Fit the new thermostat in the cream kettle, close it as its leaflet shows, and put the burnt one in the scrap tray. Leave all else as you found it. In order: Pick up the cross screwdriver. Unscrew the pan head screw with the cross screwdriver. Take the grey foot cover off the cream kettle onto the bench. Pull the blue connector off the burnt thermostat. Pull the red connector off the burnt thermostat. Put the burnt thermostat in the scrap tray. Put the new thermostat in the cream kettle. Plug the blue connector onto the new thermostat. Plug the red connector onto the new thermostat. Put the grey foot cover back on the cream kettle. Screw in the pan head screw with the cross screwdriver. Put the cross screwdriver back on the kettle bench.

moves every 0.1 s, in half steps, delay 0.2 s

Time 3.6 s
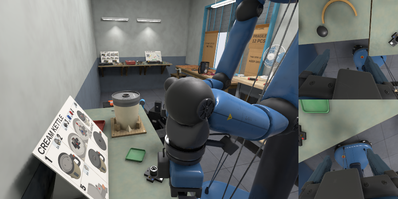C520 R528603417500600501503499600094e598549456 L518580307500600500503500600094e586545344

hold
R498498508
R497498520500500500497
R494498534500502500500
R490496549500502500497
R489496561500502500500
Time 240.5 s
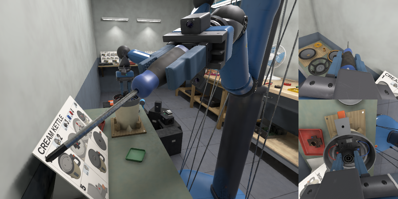C520 R467573472501600499596500528031e544530491 L505509297436530429426500567033e586535389

R502500500
hold
R502502500
hold
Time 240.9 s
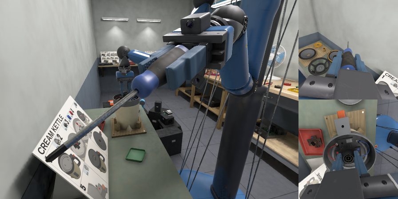C520 R468573472501600499596500528031e544530491 L505509297436530429426500567033e586535389

R500498500
hold
R500500500
hold
hold
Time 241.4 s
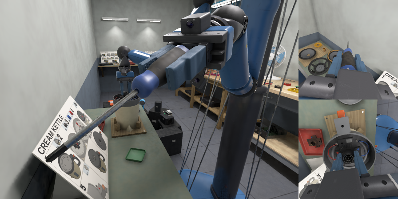C520 R468573472501600499596500528031e544530491 L505509297436530429426500567033e586535389

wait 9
R502500502502500500500
R502500500506500502500
R502500498512502503500
R502502496514502505500
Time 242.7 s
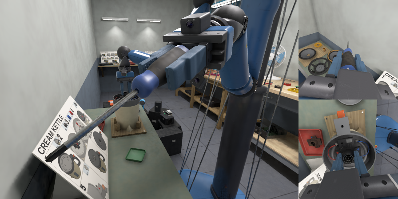C520 R468573472501600500596499528031e544530491 L505509297436530429426500567033e586535389

R502502496514500505500
R502500496
R500500494502500500500
R500500494
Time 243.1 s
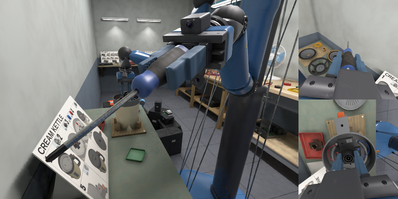C520 R468573471497599510596500527031e545530489 L505509297436530429425500567033e586535389

R502500496
R502500496
R502500496
R500498498494500498500
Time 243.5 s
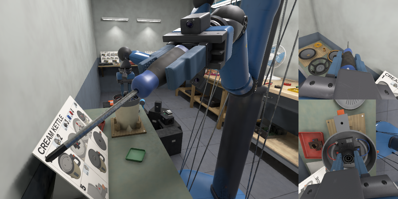C520 R468574470497599511596500527031e545530488 L504509297436530429426500567033e586535389

R500496500488500497500
R500494502486500497500
R502496502488500497500
R502498502492500496500
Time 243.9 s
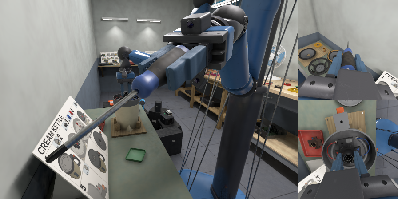C520 R468573469499600505596500527031e545530489 L505509297436530429426500567033e586535389

R500500500
R500500496
R502498494
R504498494
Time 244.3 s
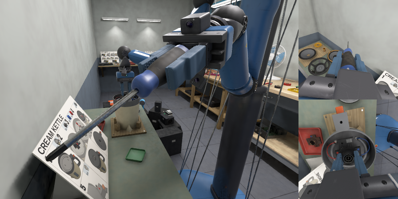C520 R468573470501600500596499527031e545530490 L505509297436530429426500567033e586535389

R502500494
R502500494
hold
R502500496
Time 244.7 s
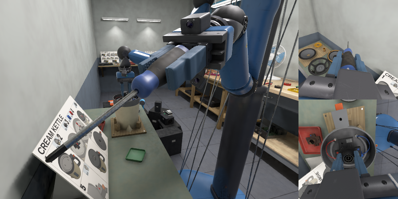C520 R469573468501600500596499527031e545530490 L505509297436530429426500567033e586535389

hold
hold
R502498500
hold
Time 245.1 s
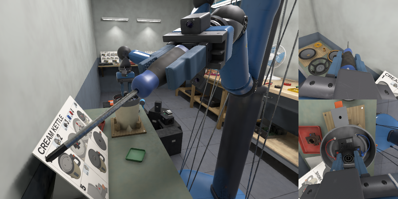C520 R469573467501600500596499527031e545530489 L505509297436530429426500567033e586535389

hold
R500500500
hold
hold
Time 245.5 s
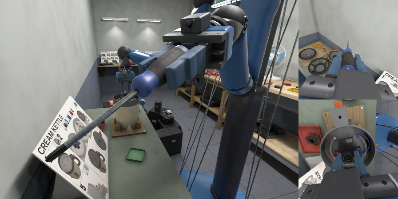C520 R469573467501600500596499527031e545530489 L505509297436530429426500567033e586535389

hold
hold
R500500500
R500502500
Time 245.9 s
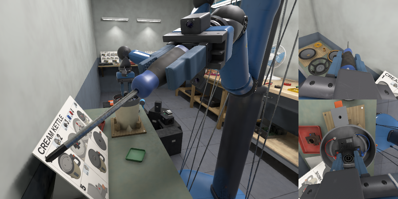C520 R469573467501600500596499527031e545530489 L505509297436530429426500567033e586535389

R500502500
R500502500
R500502500
R500502500
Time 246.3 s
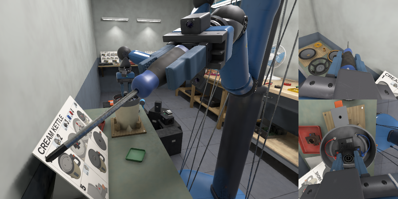C520 R469574467501600500596499527031e545530489 L505509297436530429426500567033e586535389

R502502500
R502504500
hold
R500504500
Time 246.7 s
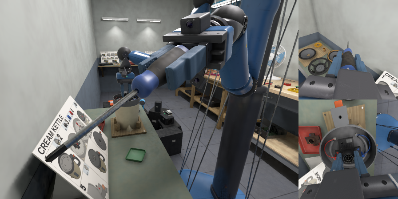C520 R469574467501600500596499527031e545530489 L504509297436530429426500567033e586535389

R500504500
hold
R502504500
hold
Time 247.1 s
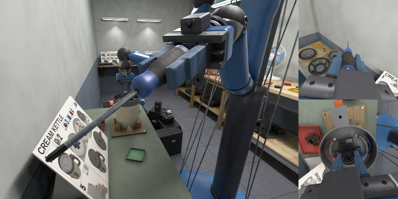C520 R469575467501600500596499527031e545530489 L505509297436530429426500567033e586535389

R502506500
hold
R500498500
R500498500500500500500
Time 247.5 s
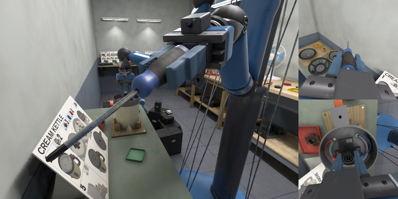C520 R469575467501600500596499527031e545530489 L505509297436530429426500567033e586535389

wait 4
R502500500
hold
R502502498
R502504498
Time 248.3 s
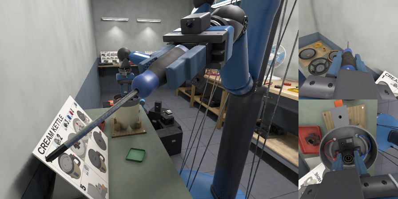C520 R469575467500600500596499527031e545530489 L505509297436530429426500567033e586535389

hold
R502504500500500500500
hold
hold
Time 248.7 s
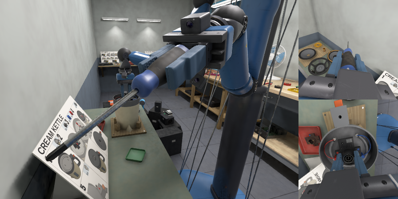C520 R469575467500600501596500527031e545530489 L505509297436530429426500567033e586535389

R502506500
hold
R502508500
hold
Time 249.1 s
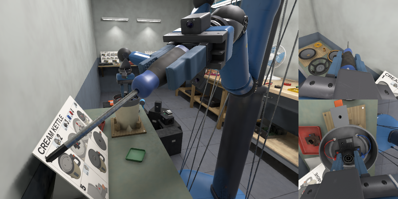C520 R469575467500600501596500527031e545530489 L505509297436530429426500567033e586535389

R502508500
R504510500
hold
hold
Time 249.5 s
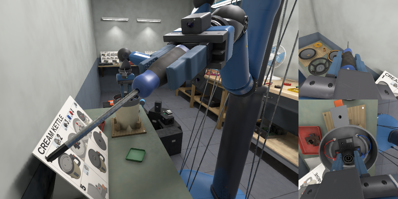C520 R469576467500600501596500527031e545530489 L505509297436530429426499567033e586535389

R504510500
hold
R504510500
R504510500
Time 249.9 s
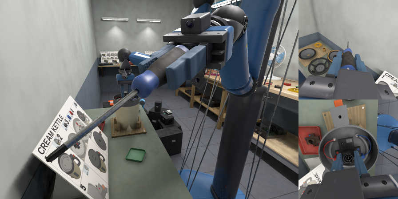C520 R469576467500600501596500528031e545530489 L505509297436530429426500567033e586535389

hold
R504510500
hold
R504510498
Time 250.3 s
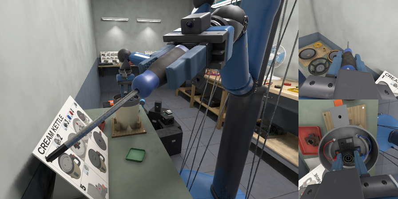C520 R469576467500600501596500528031e545530489 L505509297436530429426500567033e586535389

hold
hold
hold
R502510500
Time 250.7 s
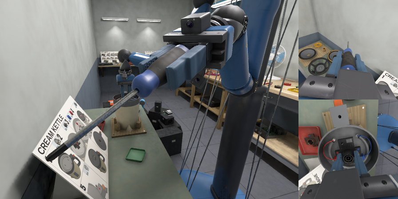C520 R469577467500600501596500527031e545530489 L505509297436530429426500567033e586535389

hold
hold
R502512500
hold
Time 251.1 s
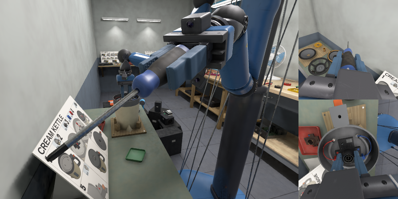C520 R469577467500600501596500528031e545530489 L505509297436530429426499567033e586535389

R504514500
hold
R502516500
hold
hold
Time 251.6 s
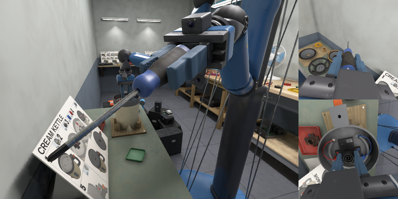C520 R469577467500600501596500527031e545530489 L505509297436530429426499567033e586535389

hold
hold
hold
R502512500
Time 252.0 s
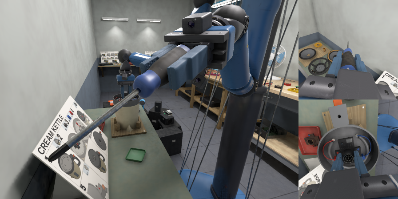C520 R469577467500600501596500527031e545530489 L505509297436530429426499567033e586535389

R502510500
R502506500
R502504500
R502502500
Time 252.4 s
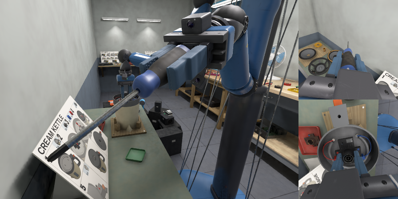C520 R469577467500600501596500527031e545530489 L505509297436530429426499567033e586535389

R502500500
hold
R502498500
hold
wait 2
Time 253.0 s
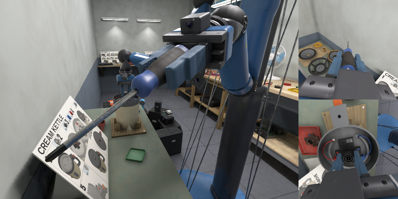C520 R469577467500600501596500527031e546530489 L504509297436530429426500567033e586535389

hold
hold
hold
hold
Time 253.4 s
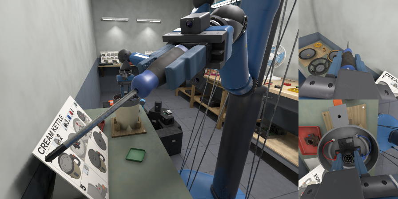C520 R469577467500600501596500527031e546530489 L504509297436530429426500567033e586535389

R502498500500500500514
R502498500500500500509
hold
hold
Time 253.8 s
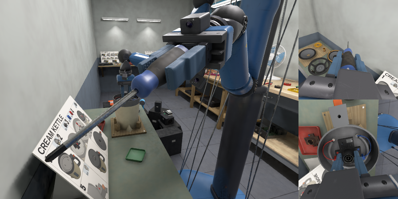C520 R469577467500600501596500527031e546530489 L504509297436530429426500567033e586535389

hold
hold
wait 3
R500496500
R500492500
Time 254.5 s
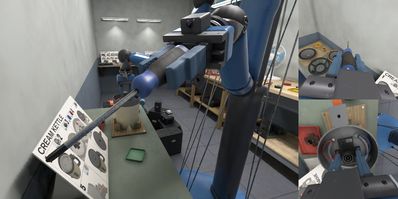C520 R469577467500600501596500527040e546530489 L505509297436530429426500567033e586535389

R500486500
R500482500
R500480502
R500486502
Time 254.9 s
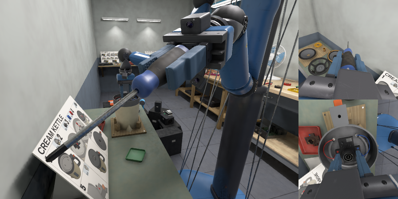C520 R469575467500600501596500527040e546530489 L505509297436530429426500567033e586535389

hold
R502498500
hold
hold
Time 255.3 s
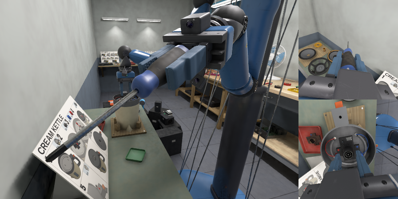C520 R469572467500600501596500527040e545530489 L505509297436530429426500567033e586535389

R502500500500494500500
R502500500500488500497
R504500500500484500500
R506500500500478500500
R508498500500472500500
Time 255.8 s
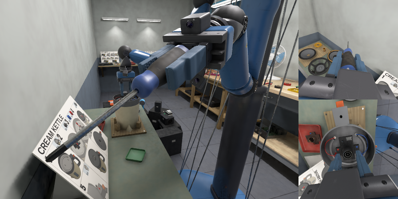C520 R469572467500600501595500532040e545530489 L505509297436530429426500567033e586535389

R508498500500468500497
R508500500500466500500
R508500500500464500500
R508500500500464500500
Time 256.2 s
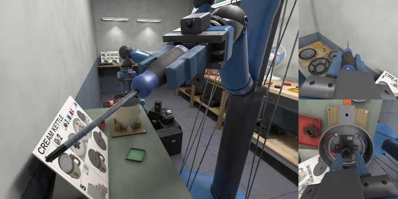C520 R471572467500600501587500550034e547530489 L505509297436530429426500567033e586535389

R508500500500466500497
R510498500500466500500
R510498500500464500500
R510500498500464500500
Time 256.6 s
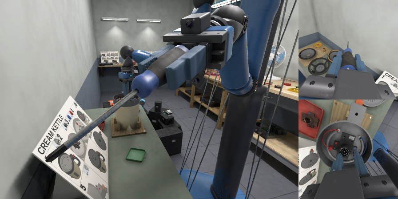C520 R472572467499600501570500572031e548531490 L505509297436530429426500567033e586535389

R510500498500466500496
R510498500500466500500
R508498500500464500500
R508500500502464500500
